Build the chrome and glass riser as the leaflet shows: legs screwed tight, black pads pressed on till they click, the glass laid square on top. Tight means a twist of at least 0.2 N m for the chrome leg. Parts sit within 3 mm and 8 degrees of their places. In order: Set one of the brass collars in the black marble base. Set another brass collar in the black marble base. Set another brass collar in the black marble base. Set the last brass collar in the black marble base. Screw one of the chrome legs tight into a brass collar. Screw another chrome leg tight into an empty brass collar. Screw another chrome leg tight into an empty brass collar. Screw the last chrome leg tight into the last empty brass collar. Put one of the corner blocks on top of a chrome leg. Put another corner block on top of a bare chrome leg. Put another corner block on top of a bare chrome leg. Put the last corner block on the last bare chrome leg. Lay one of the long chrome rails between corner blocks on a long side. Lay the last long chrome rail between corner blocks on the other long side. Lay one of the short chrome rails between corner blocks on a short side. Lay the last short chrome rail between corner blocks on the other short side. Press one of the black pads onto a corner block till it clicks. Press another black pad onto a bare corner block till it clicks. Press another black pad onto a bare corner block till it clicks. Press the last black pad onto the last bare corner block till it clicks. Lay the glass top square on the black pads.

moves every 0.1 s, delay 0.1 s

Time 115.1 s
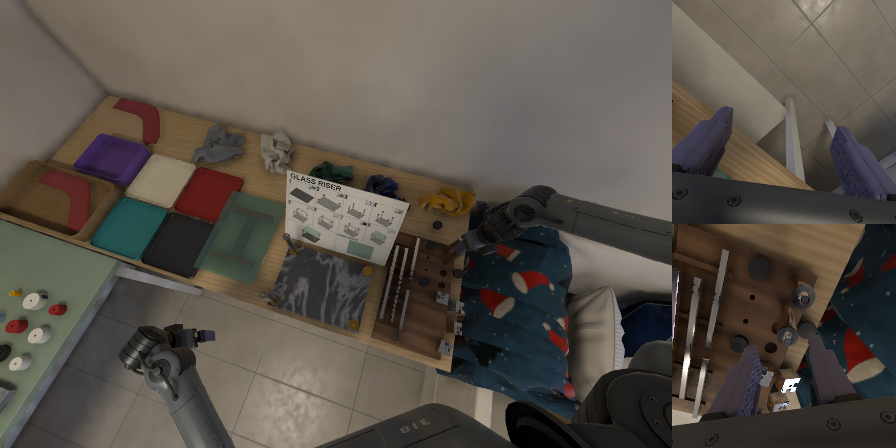C568 R609698309501600501597499522046e643581266 L397709239500600501405500469094e461651177 E483568

hold
hold
hold
R500510501
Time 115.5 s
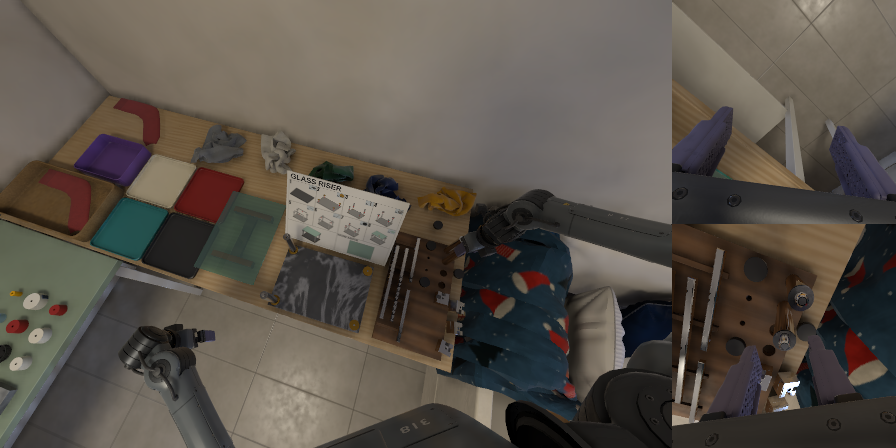C568 R609700309501600501598499522046e643582266 L397709239500600501405500469094e461651177 E483568

R500521501
R499526501
R500526501e490512511
R501522501
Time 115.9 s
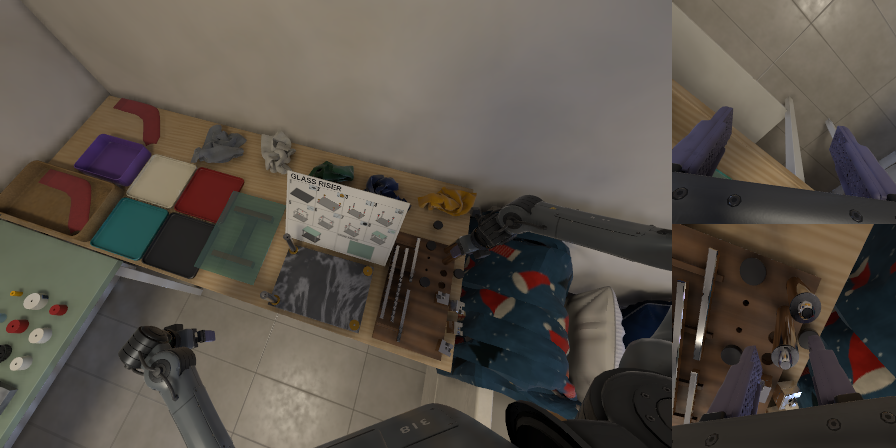C568 R609709310501600501598499522046e640586269 L397709239500600501405500469094e461651177 E483568

R501515501
R501509499
hold
hold
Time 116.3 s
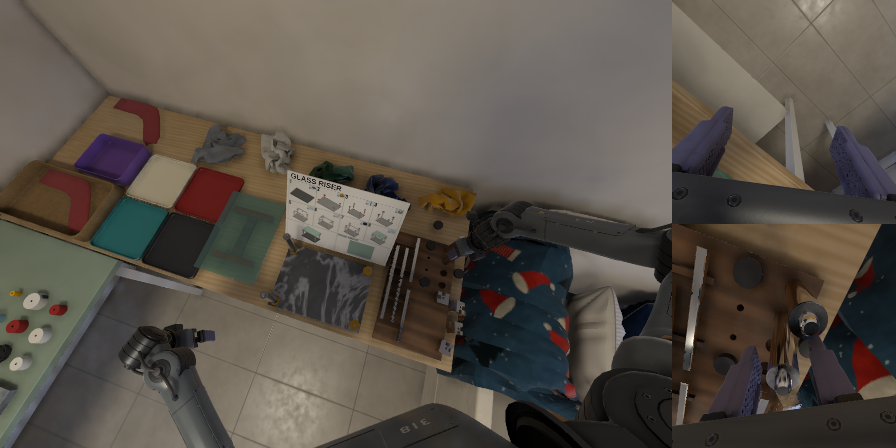C568 R609715310501600501598499522046e638589271 L397709239500600501405500469094e461651177 E483568

R499499501500500500467
R500500500
hold
hold
hold
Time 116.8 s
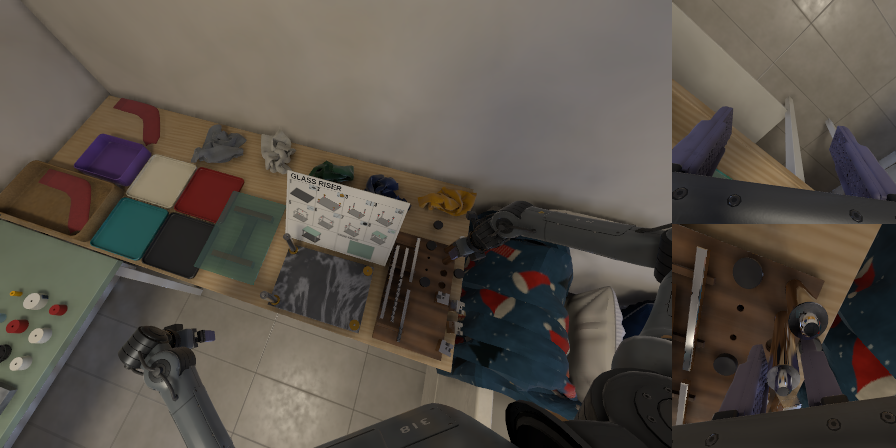C568 R609715310501600501598499522026e638589271 L397709239500600501405500469094e461651177 E483568

hold
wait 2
R500491500
R499482500500499500500
R498474499500493500500
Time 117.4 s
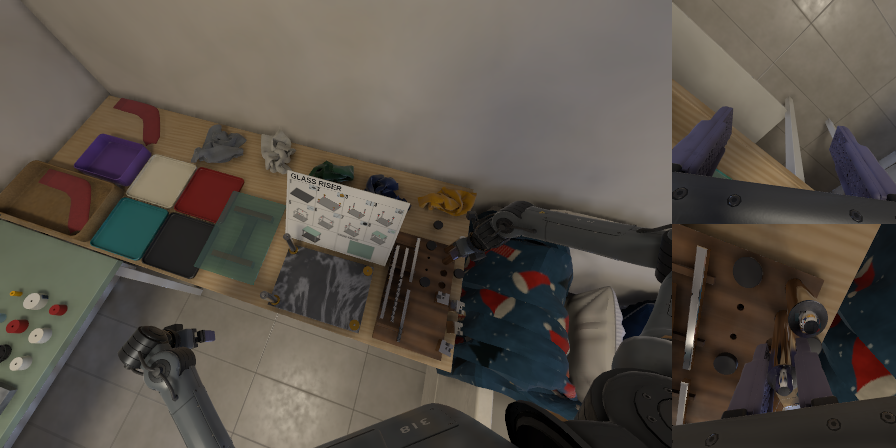C568 R609714309501600501598499522024e638588271 L397709239500600501405500469094e461651177 E483568

R492470495500485500500
R476478483500471500500
R459490471499458500500
R450496466499452500500
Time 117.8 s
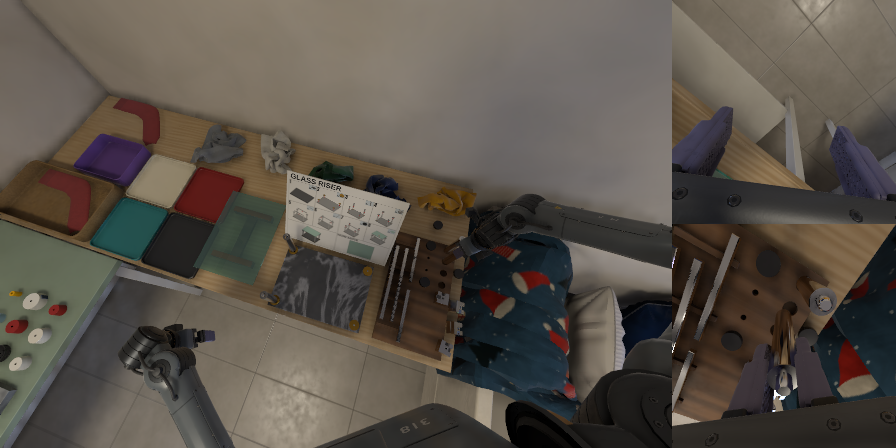C568 R605703306501600502589498545024e642583268 L397709240500600501405500469094e461651177 E483568

R450497467500452501500
R451497467500452500500
R450498467500451500500e482514519
R448498468499451500500e476516524
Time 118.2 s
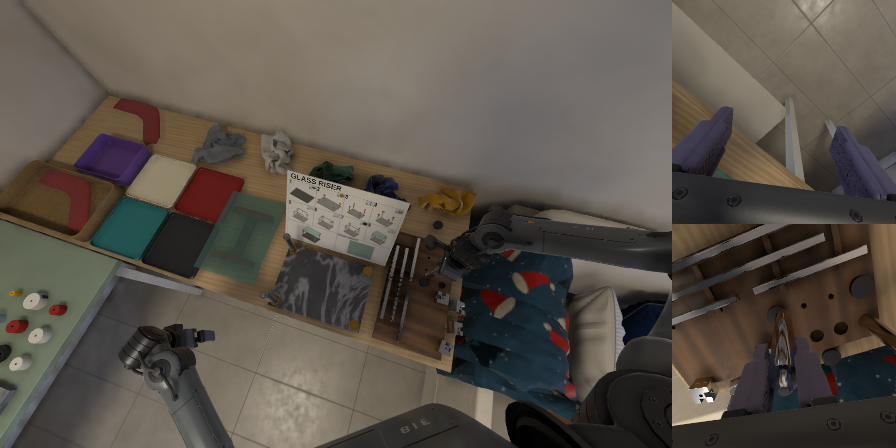C568 R583701291500600502536498593024e638587272 L397709239500600501405500469094e461651177 E483568

R448497469499452500500e471519526
R446497468499452500500e462523529
R446498468500452500500e455524530
R446498467500452501500
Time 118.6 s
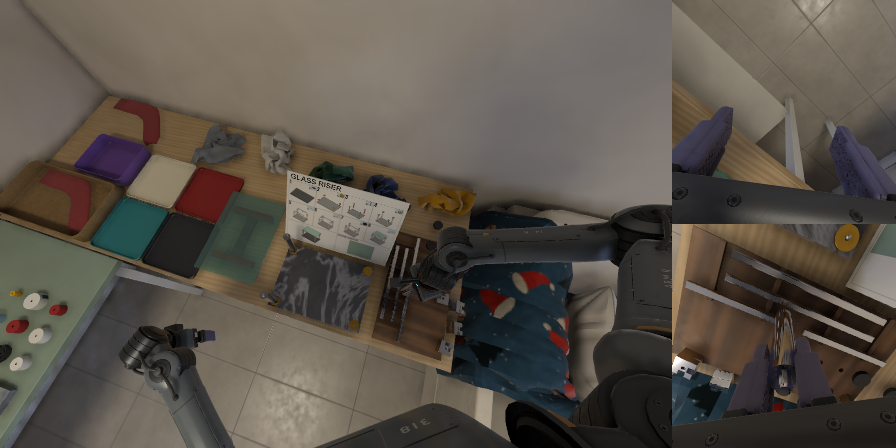C568 R560700277499600501463499593024e625595283 L397709239500600501405500469094e461651177 E483568

R447496466499452500500
R447496466499452500500
R447498468500452500500e423513522
R452501471500454500500e421505518
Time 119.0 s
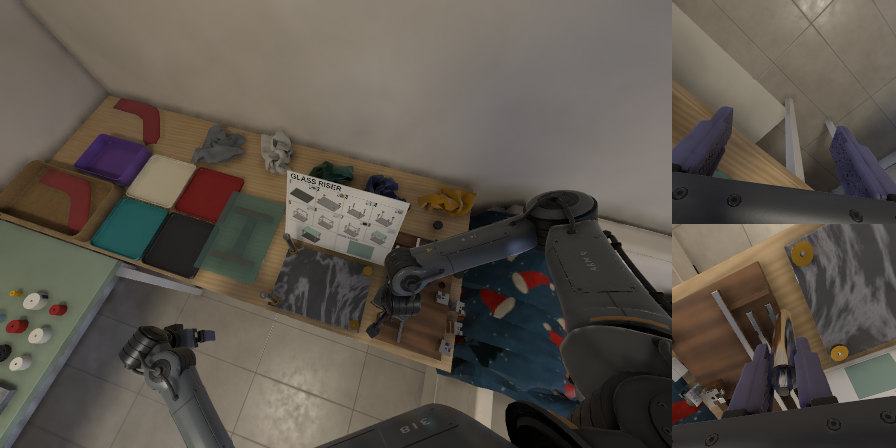C568 R536699263499600499410499543024e599606295 L397709239500600501405500469094e461651176 E483568

R459505475500459500500e428499511
R475512484500476500500e452498504
R489516494500492500500e479502499
R497512499
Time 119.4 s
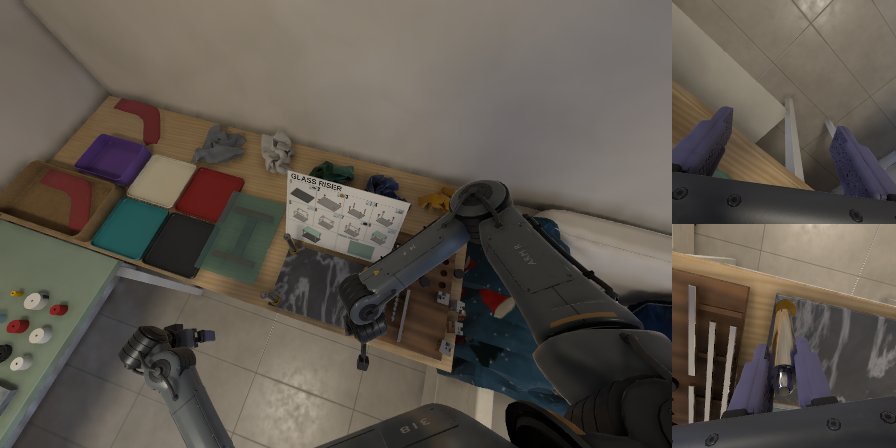C568 R519702252499600499401499487024e569607300 L396709239500600501405500469094e461651177 E483568

hold
hold
hold
R501502501
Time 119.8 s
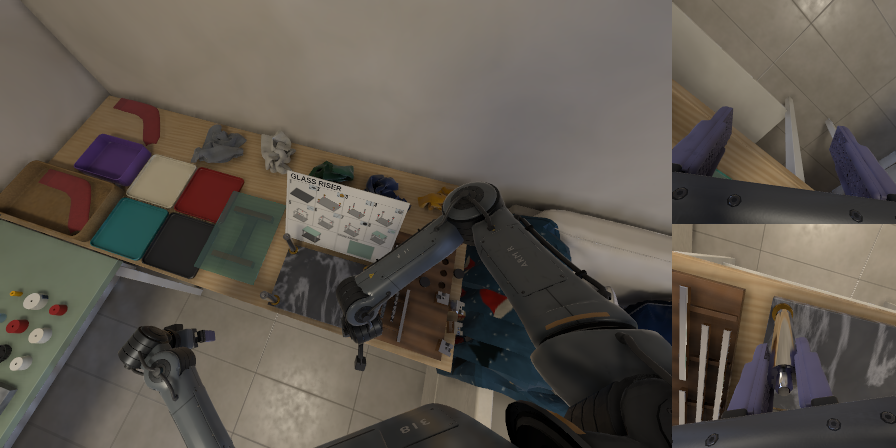C568 R518705252499600499401499486024e568608299 L397709239500600501405500469094e461651177 E483568

R501504502
R502505502
R502505501
R501505500
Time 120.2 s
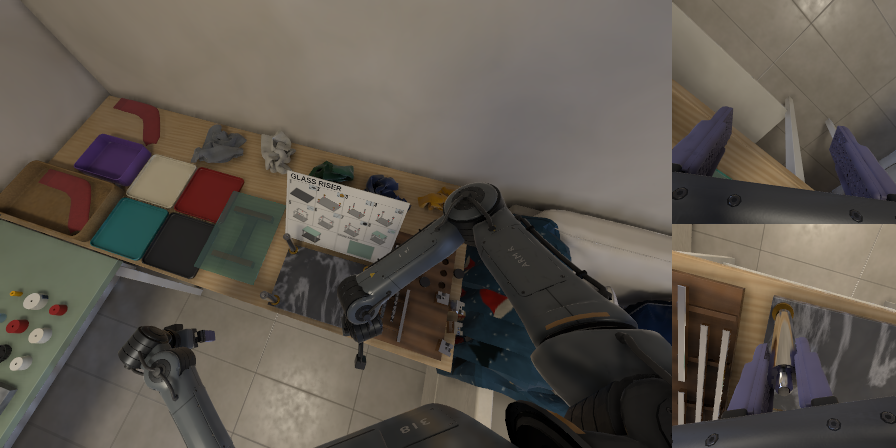C568 R518707253499600499401499486024e569608299 L397709239500600501405500469094e461651177 E483568

R500505500
R500505500
R501505501
hold
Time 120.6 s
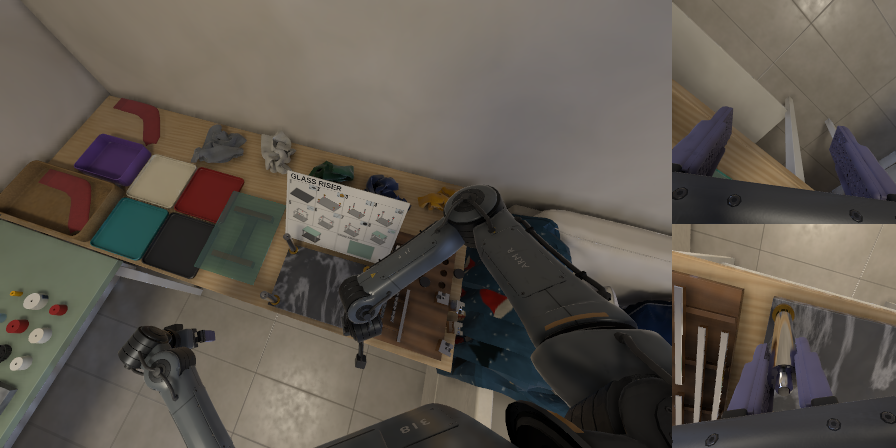C568 R519709252499600499401499486024e569609298 L397709239500600501405500469094e461651177 E483568

hold
R501502501500524500500
R501503501500549500500
R501502501500558500500
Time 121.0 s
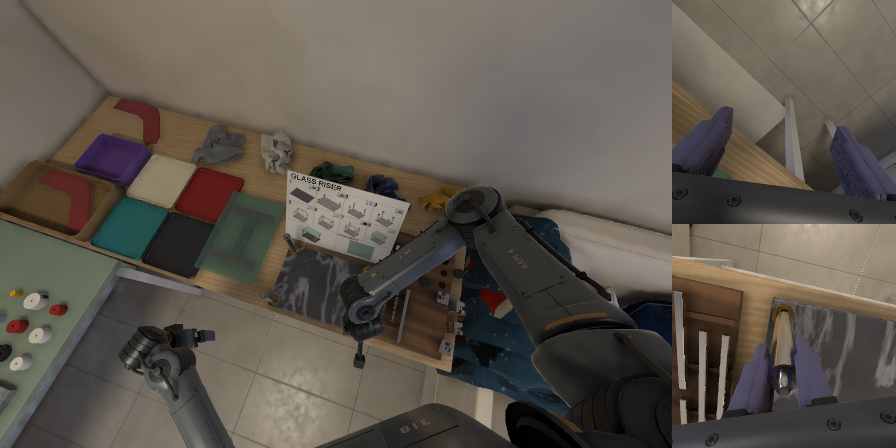C568 R519709252499600499400499500024e570610298 L397709239500600501405500469094e461651177 E483568

R501502501500559500500
R501503500500559500500
R501503500500558500500
R501503500500558500500
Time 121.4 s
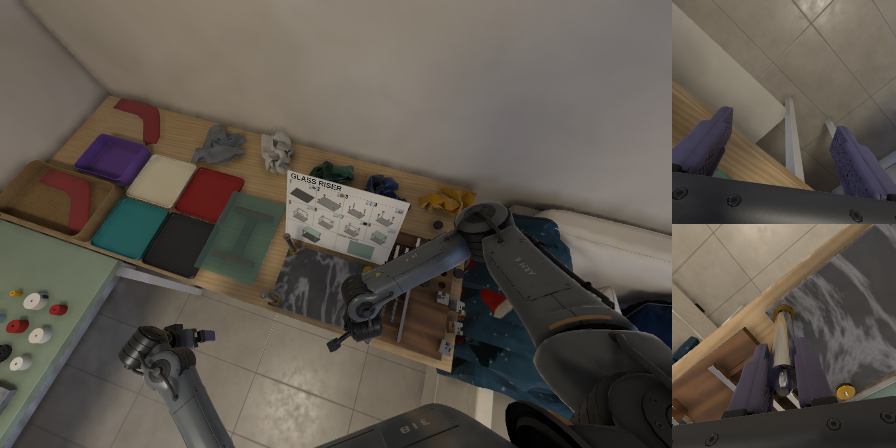C568 R519709252499600500436499577024e577617293 L397709239500600501405500469094e461651177 E483568

R501503500500559500500
R501503500500559500500
R501503500500558500500e505506494
R501503500500558500500e501501499
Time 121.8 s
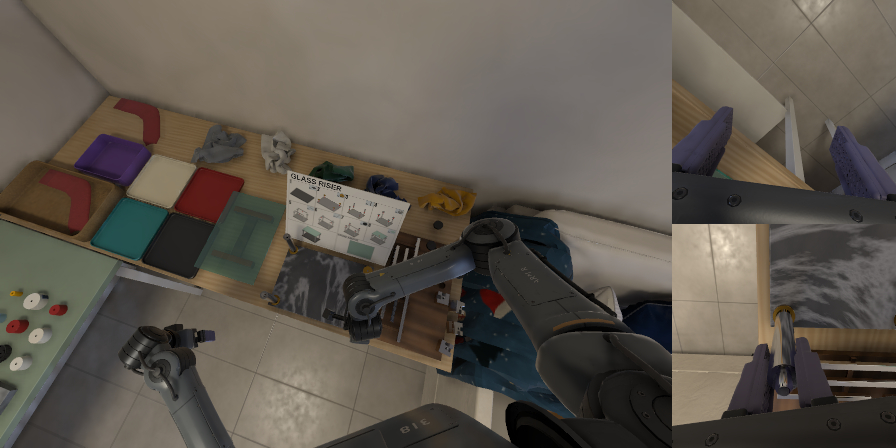C568 R519709252499600501518499598024e582623287 L397709239500600501405500469094e461651177 E483568

R501503499500559500500e501501498
R501503499500559500500e501500499
R501503499500559500500e502502498
R500503499500559500500e500501500
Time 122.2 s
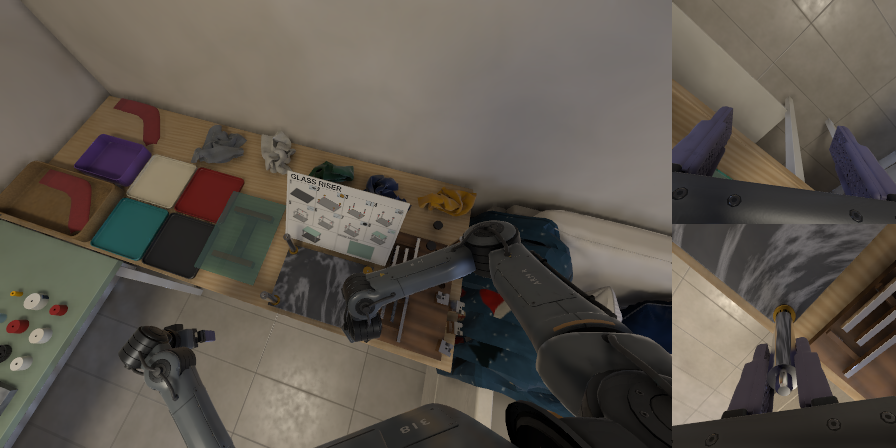C568 R519709252501600501587499549024e582623287 L397709239500600501405500469094e461651177 E483568

R500503499500558500500e500501499
R500503499500558500500e501501499
R500503499500559500500e503503497
R500503500500559500500e502503497
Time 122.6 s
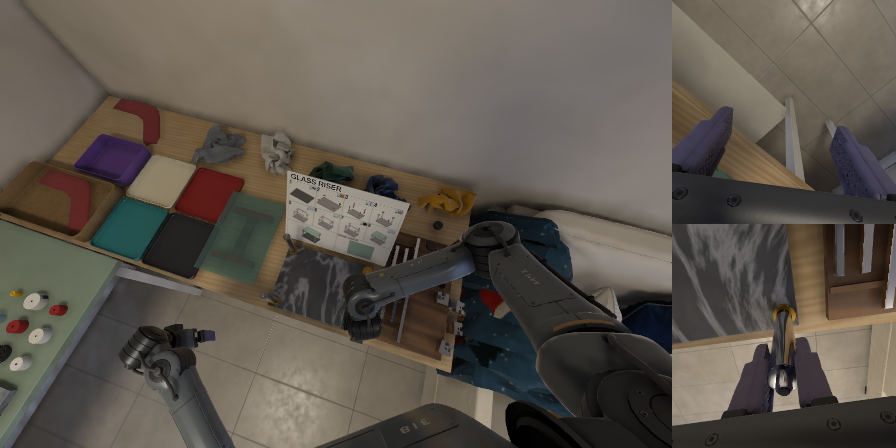C568 R518709252501600500593499464024e582624287 L397709239500600501405500469094e461651177 E483568

R500503500500558500500e501501499
R500504500500559500500e502502498
R500504500500559500500e500500500
R500504501500559500500e502503497
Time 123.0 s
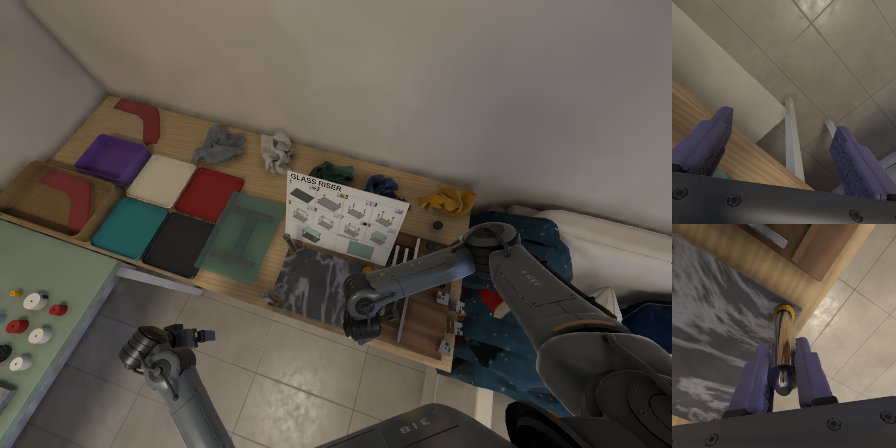C568 R518709252501600499532499405024e582624286 L397709239500600501405500469094e461651177 E483568

R500504501500559500500e502502498
R500504501500559500500e503503496
R500504501500558500500e506508490
R500504501500558500500e509512486
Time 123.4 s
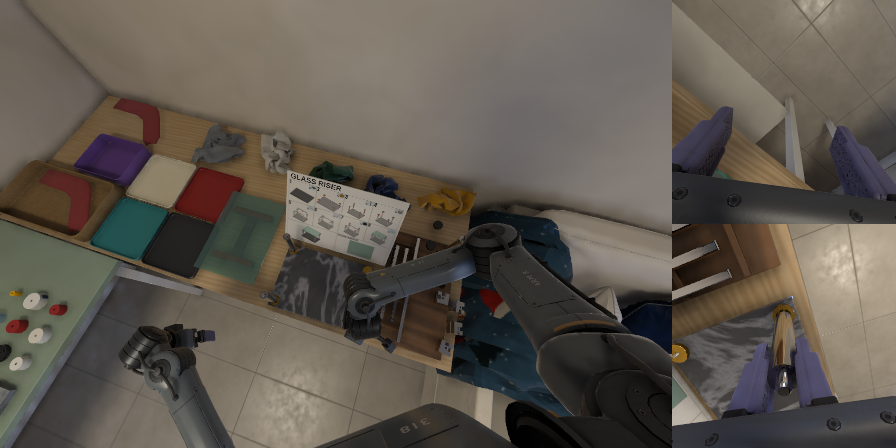C568 R518709252500600499447499415024e583625285 L397709239500600501405500469094e461651177 E483568

R500504501500555500515e508512485
R500504501500538500514
R500504501500520500500
R500504501500508500500
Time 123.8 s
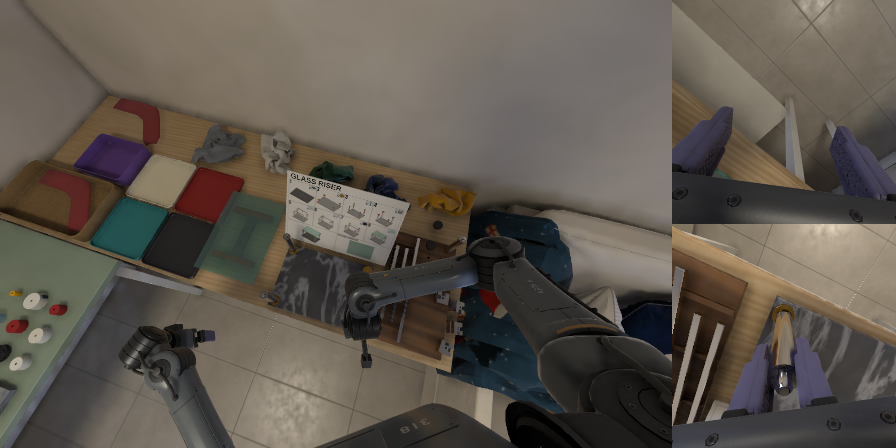C568 R518709252499600499404499473025e586629280 L397709239500600501405500469094e461651177 E483568

hold
hold
hold
hold
R500500500500477500500
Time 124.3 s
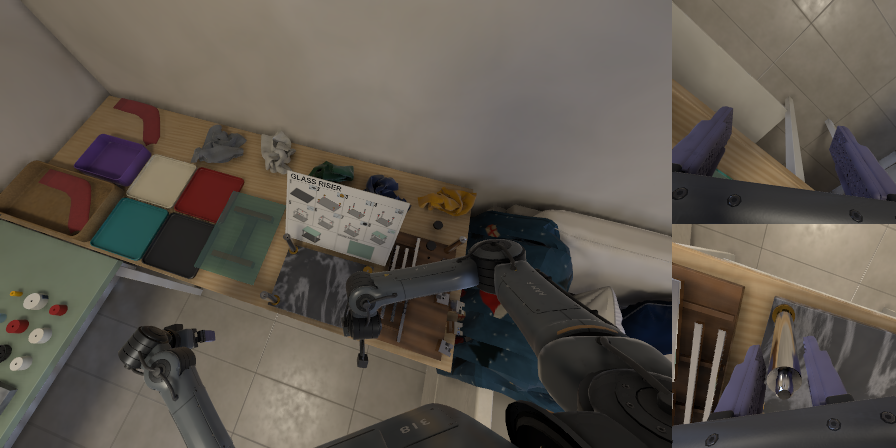C568 R519710253499600499402499480038e586630279 L397709239500600501405500469094e461651177 E483568

R499500500500453500500
R499499500500445500500e489485518
R500499500500444500500e485479524
R501500500500444500500
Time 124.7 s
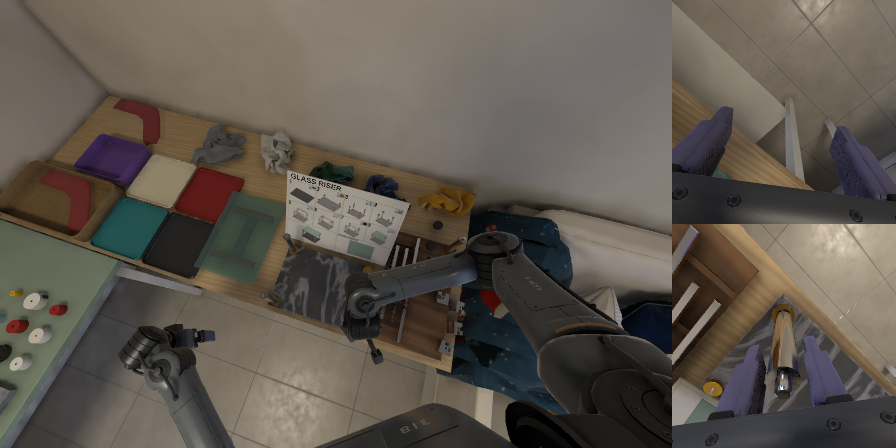C568 R518710252500600499427499431038e583626284 L397709239500600501405500469094e461651177 E483568

R501501500500445500500e488485515
R500500499500445500500
R500499500500444500500
R501499499500444500500
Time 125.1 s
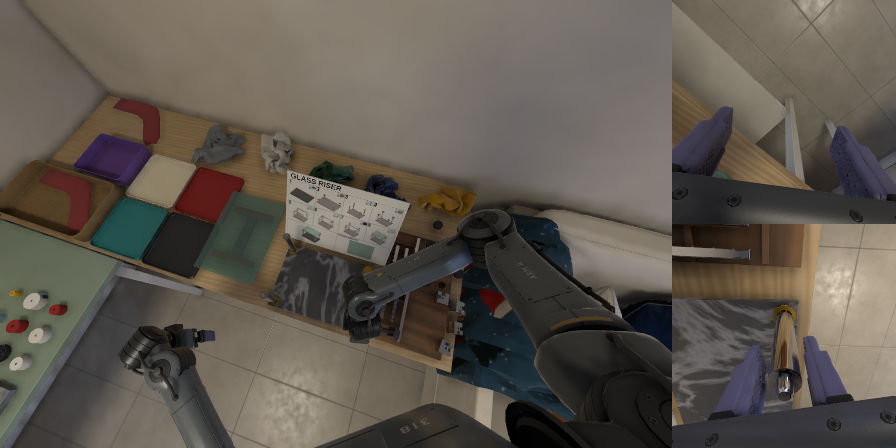C568 R518710252501600499503499400038e578619291 L397709239500600501405500469094e461651177 E483568

R501500500500444500500
R500500500500445499500
R499499500500444500500
R499500500500444500500
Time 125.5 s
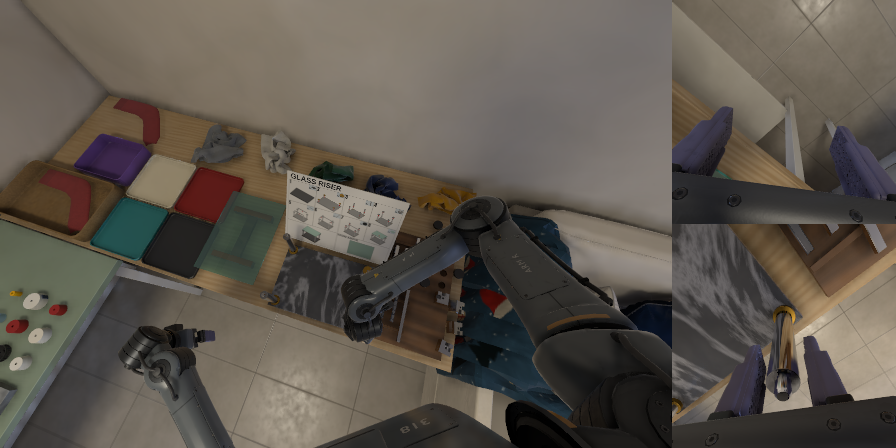C568 R519710252501600500577499436038e573613296 L397709239500600501405500469094e461651177 E483568

R500500500500445500500
R500500500500445500500e481483509
R500500500500444500500
R500500500500444500500e491492503
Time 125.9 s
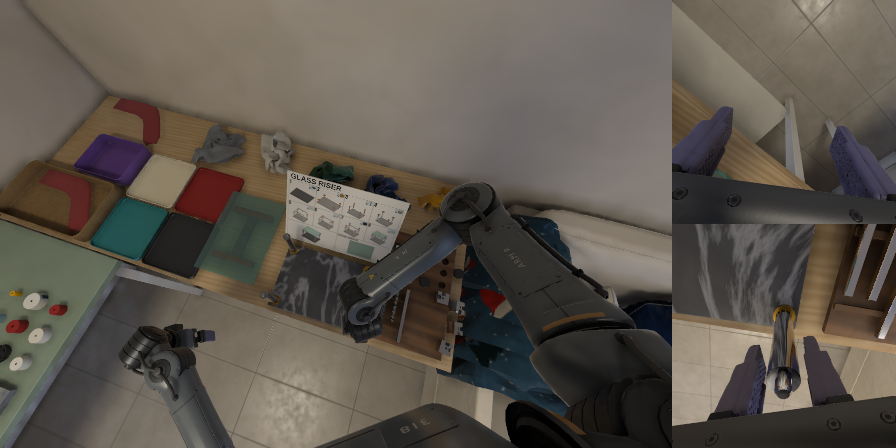C568 R519710252501600501599499516038e565607299 L397709239500600501405500469094e461651177 E483568

R500500500500444500500e499499500
R501500499500444500500e502502499
R500500500500445500500e503502499
R500500500500445500500e498498500
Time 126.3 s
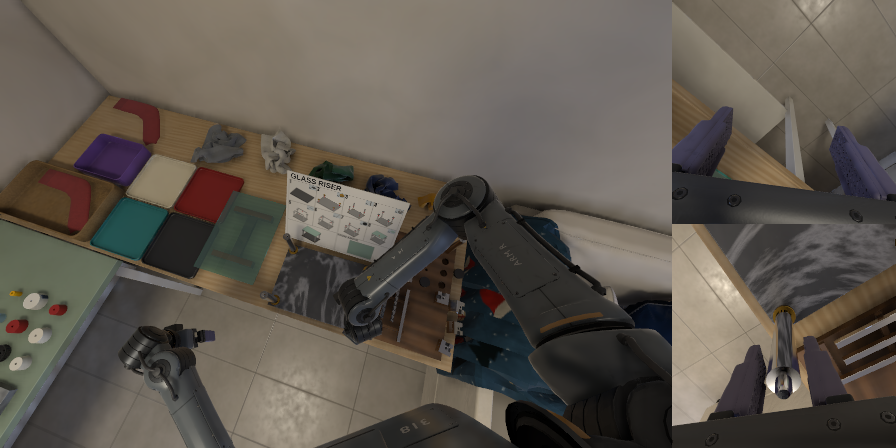C568 R519710252500600502553499585038e563605300 L397709239500600501405500469094e461651177 E483568

R500500501500444500500e498497501
R500500501500444500500e500500500
R500500500500444500500e499500500
R500500500500444500500e500501499
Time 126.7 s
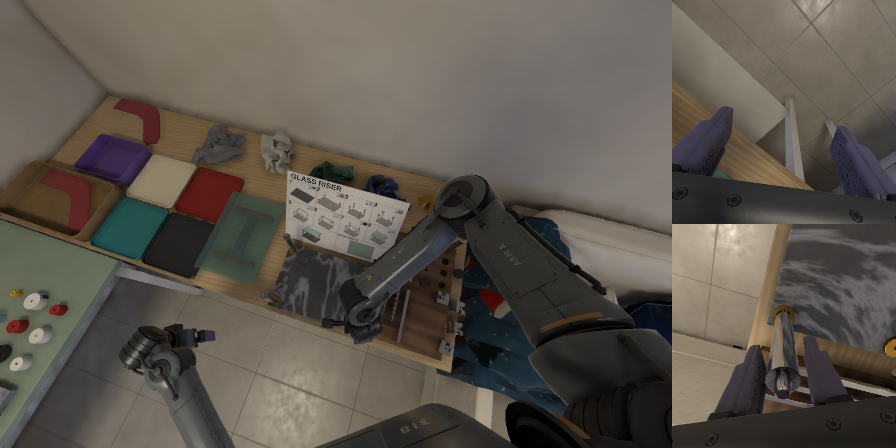C568 R519710252499600501472499596038e563604301 L397709239500600501405500469094e461651177 E483568

R500500500500444500500e502502499
R500501500500445500500e498498500
R500500500500445500500
R500500500500444500500
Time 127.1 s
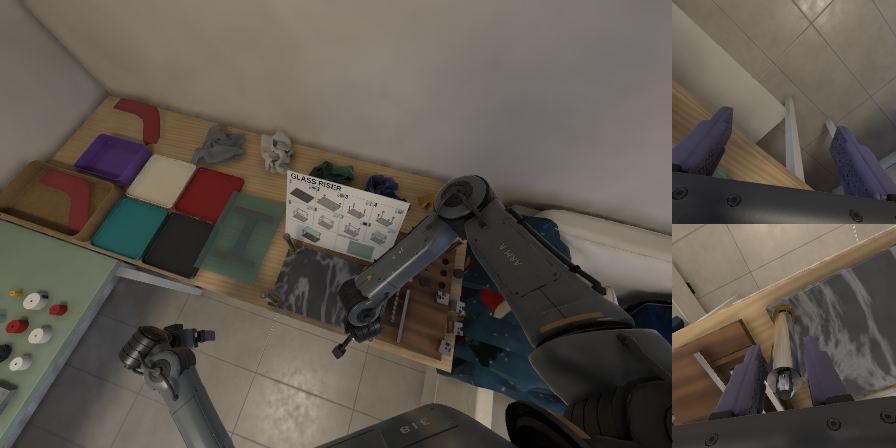C568 R519710252499600500410499543038e563604301 L397709239500600501405500469094e461651177 E483568

R500500500500447500475
R500499500500464500500
R500500500500482500500e486490501
R500500500500494499500
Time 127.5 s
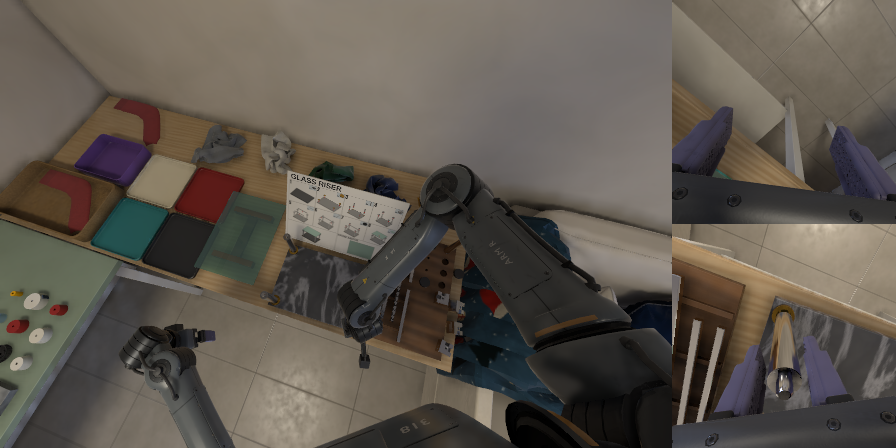C568 R519710252499600499404499472038e554598302 L397709239500600501405500469094e461651177 E483568

hold
R500500501500500500500
hold
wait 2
R500500501500523500500
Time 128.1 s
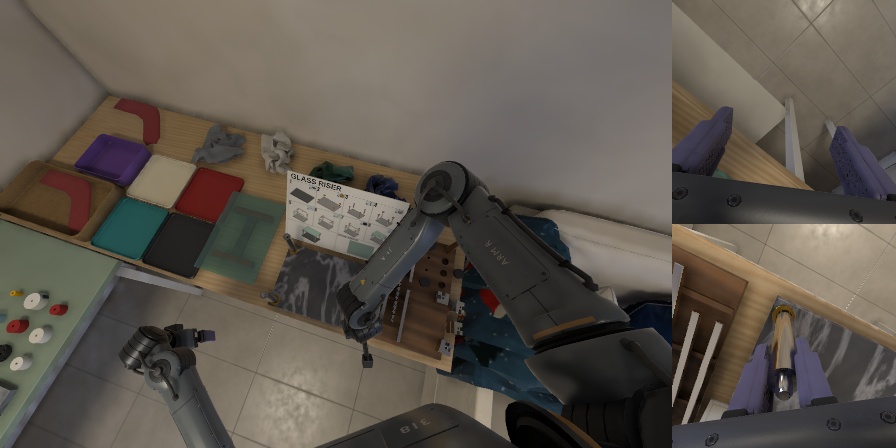C568 R519710252499600499406499467024e552596302 L397709239500600501405500469094e461651177 E483568

R500500501500547500500
R500500501500555500500
R500500501500555500500
R500500501500556500500
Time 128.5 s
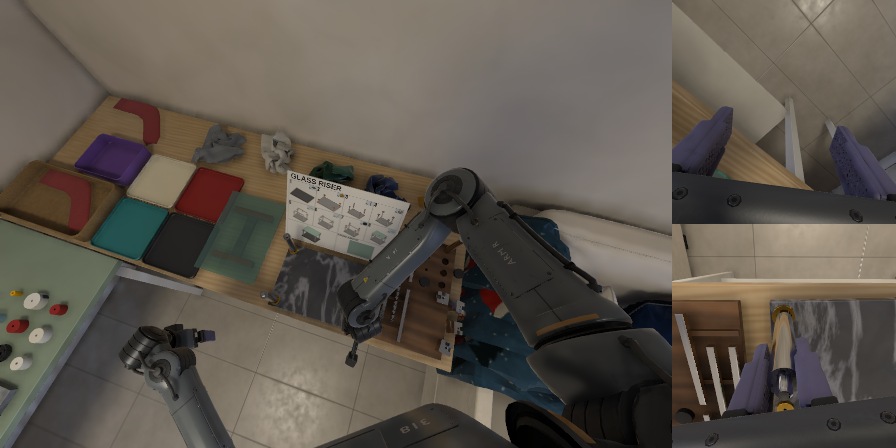C568 R519710252499600500402499521024e559601301 L397709239500600501405500469094e461651177 E483568

R501500501500556500500
R501500501500555500500
R501501501500556500500
R501501500500556500500
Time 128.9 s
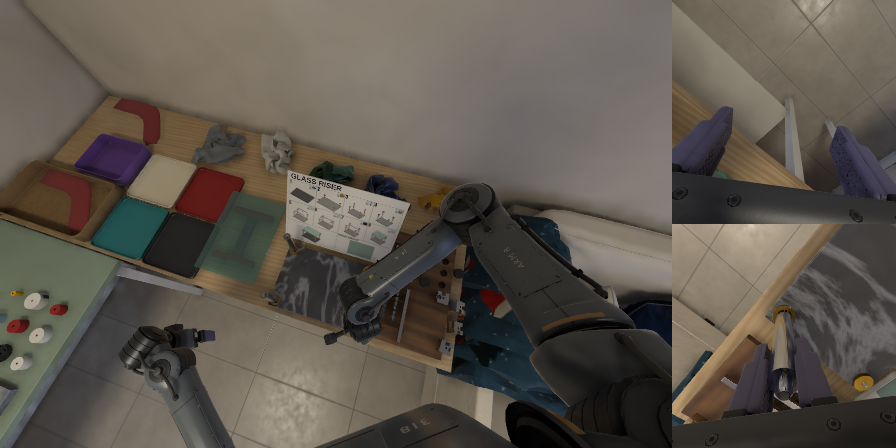C568 R519710252499600501451499587024e568609298 L397709239500600501405500469094e461651177 E483568

R500501500500555500500
R500501500500555500500
R500501500500556500500
R500500500500556500500
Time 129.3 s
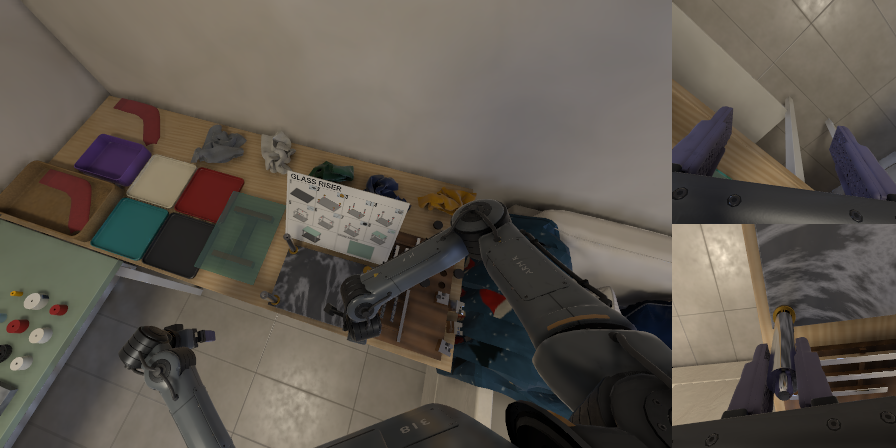C568 R519711252500600501533499594024e575616294 L397709239500600501405500469094e461651177 E483568

R500500500500555500500
R500500500500555500500e509512489
R500500500500555500500
R500500500500556500500
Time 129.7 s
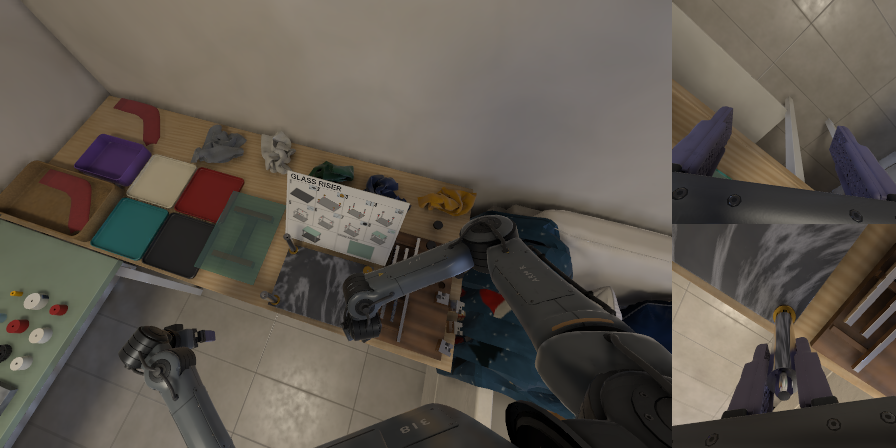C568 R519710252501600501592499538024e581622288 L397709239500600501405500469094e461651177 E483568

R500499500500556500500e502504496
R500499500500555500500e498498502
R500500500500555500500e499499501
R500500500500556500500e500501499
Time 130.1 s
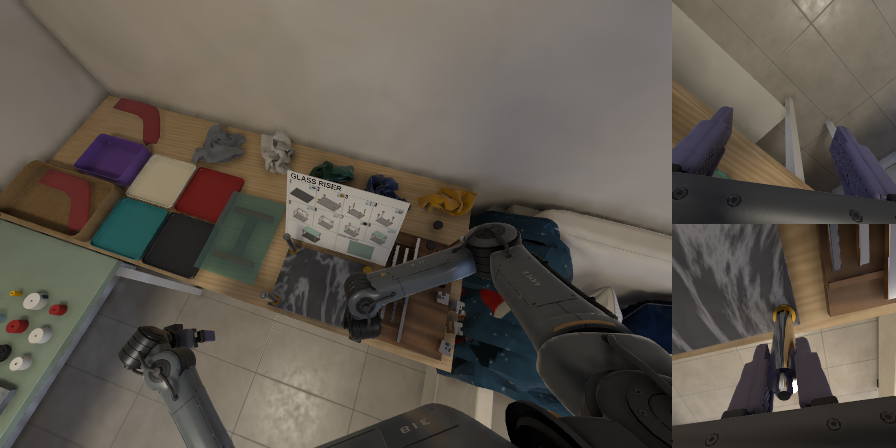C568 R519710252501600500590499456024e583624286 L397709239500600501405500469094e461651177 E483568

R500500500500556500500e500502498
R500500500500555500500e499499500
R500500501500556500500e500501498
R500500501500556500500e500501499
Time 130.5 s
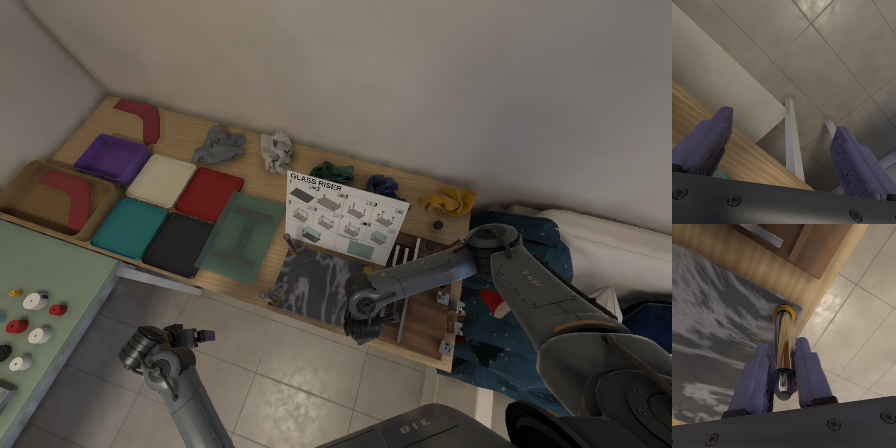C568 R518710252501600499527499404024e583624286 L397709239500600501405500469094e461651177 E483568

R500501501500555500500e501502498
R501501501500555500500e500500499
R501501501500556500500e502502497
R501501501500556500500
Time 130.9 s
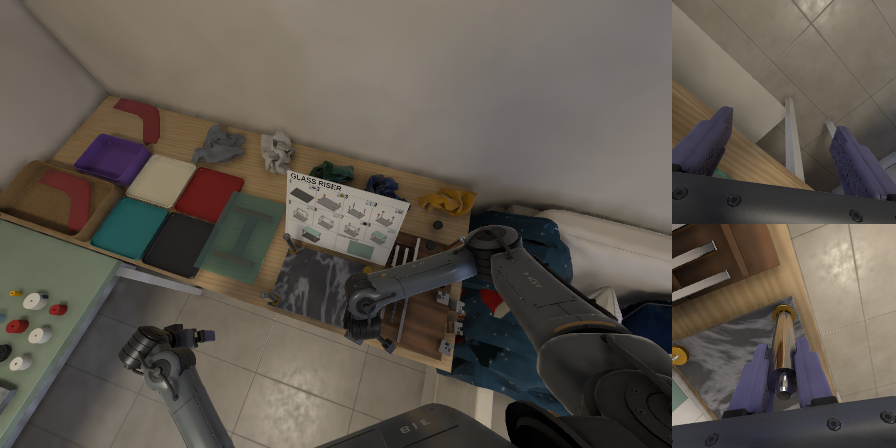C568 R518710252500600499446499416024e583625285 L397709239500600501405500469094e461651177 E483568

R500501501500553500514
R501501501500536500500
R501501501500518500500
R501501501500507500500
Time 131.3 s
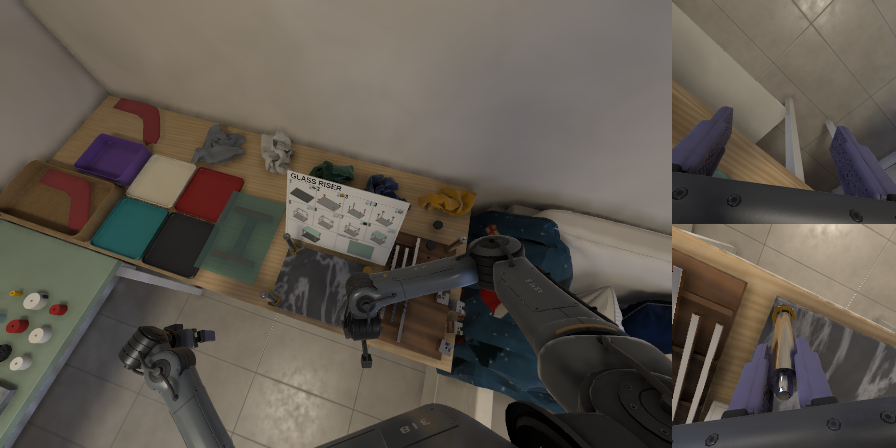C568 R519710252499600499404499473025e586629281 L397709239500600501405500469094e461651177 E483568

hold
hold
hold
hold
R499500500499476500500e495493509
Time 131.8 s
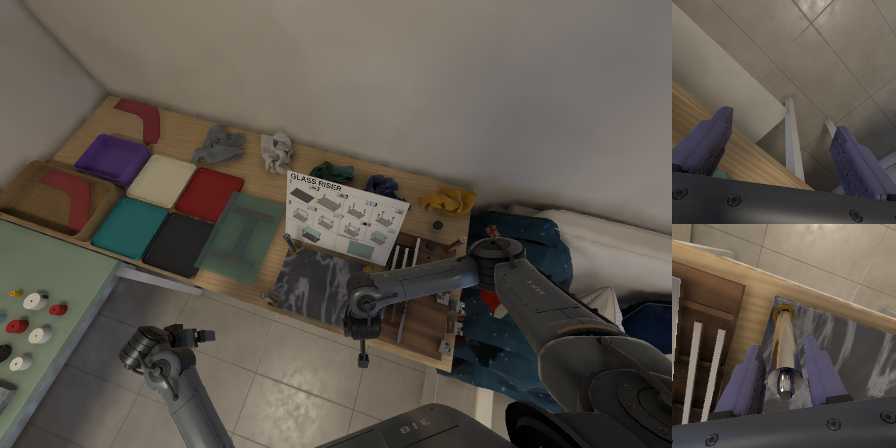C568 R519711253499600500402499479038e586629280 L397709239500600501405500469094e461651177 E483568

R499499500500453500500
R499499501500445500500
R500500499500445500500e490487514
R500500500500445500500
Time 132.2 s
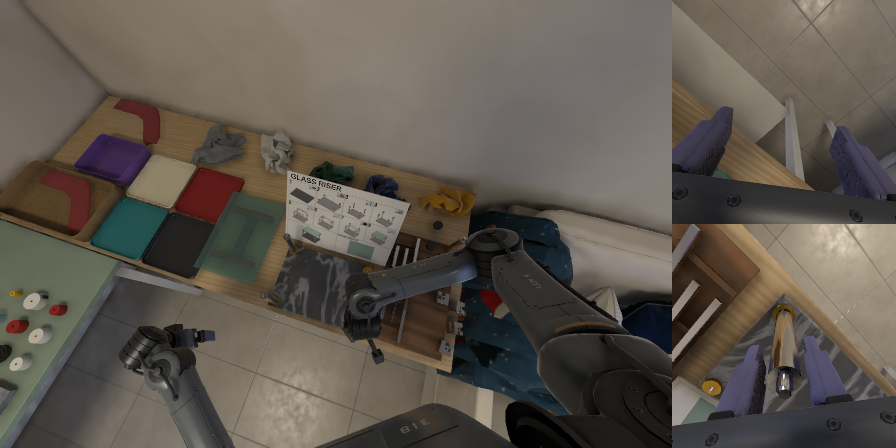C568 R518711252500600499429499430038e583626284 L397709239500600501405500469094e461651177 E483568

R500500501500445500500
R500500500500444500500
R500500500500444500500e487485513
R500500500500445500500
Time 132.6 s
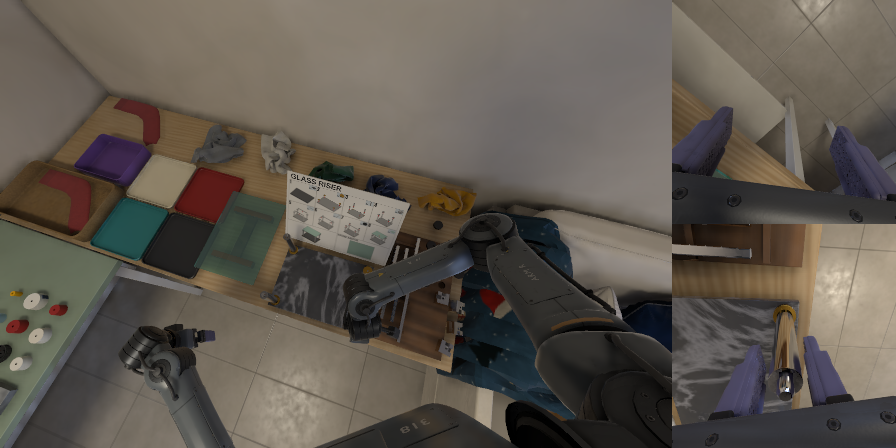C568 R518711252501600499505499400038e579620290 L397709239500600501405500469094e461651177 E483568

R500500500500445500500
R500500499500445500500e484485512
R500499500500445500500
R500499501500444500500
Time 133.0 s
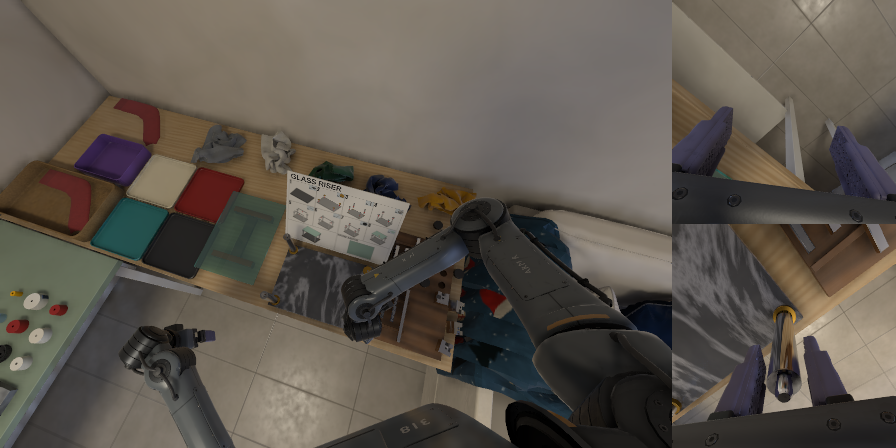C568 R518711252501600500584499445038e571612297 L397709239500600501405500469094e461651177 E483568

R500499500500444500500
R500499499500445500500e480483508
R500500499500445500500e485487506
R500500500500445500500e491493503
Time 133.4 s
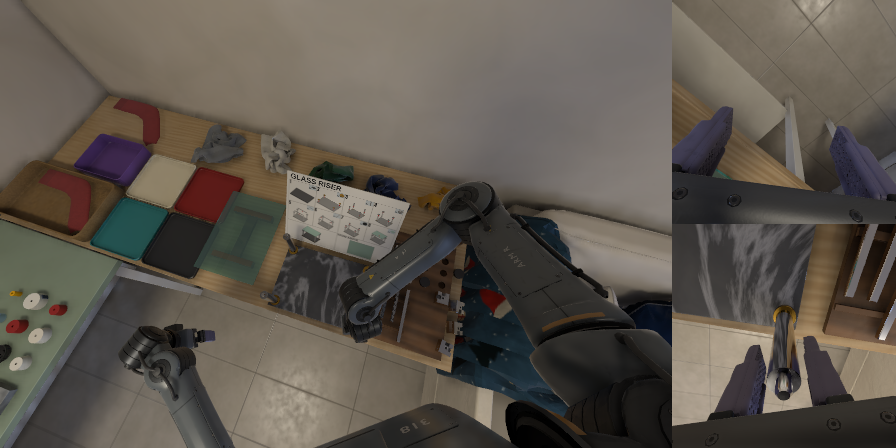C568 R518710252500600501596499526038e564605300 L397709239500600501405500469094e461651177 E483568

R501500500500445500500e498498501
R500500500500444500500e500500500
R500500500500445500500e499499500
R500500500500445500500e501500500
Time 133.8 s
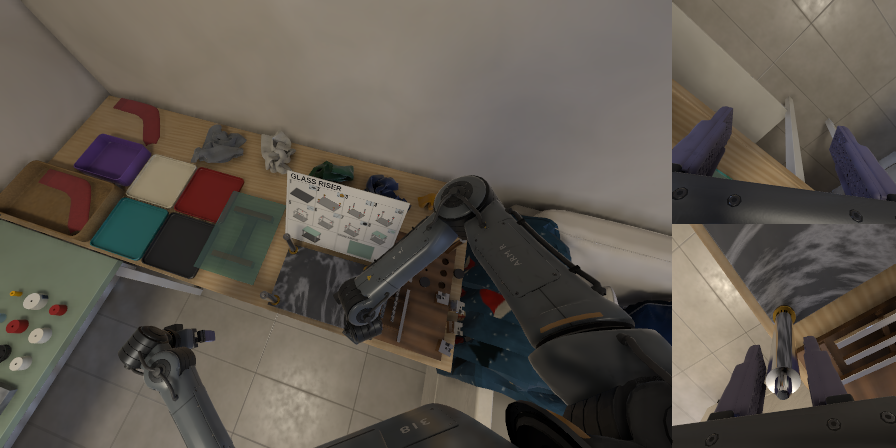C568 R519710252500600501554499584038e563605300 L397709239500600501405500469094e461651177 E483568

R500500500500445500500e502502499
R500501500500444500500e500500500
R499500501500445500500e500500500
R500500501500445500500e502501500
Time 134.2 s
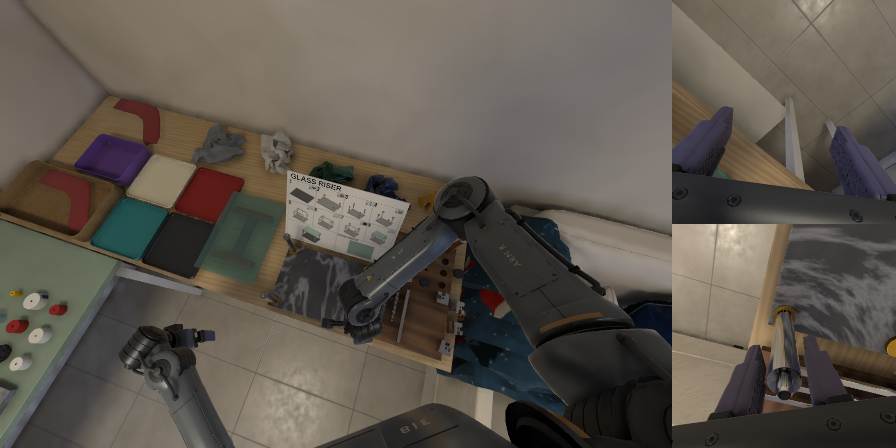C568 R519711252499600501473499596038e563605300 L397709239500600501405500469094e461651177 E483568

R501500500500445500500e501500500
R500500499500445500500e499499500
R499500499500444500500
R500500499500444500500
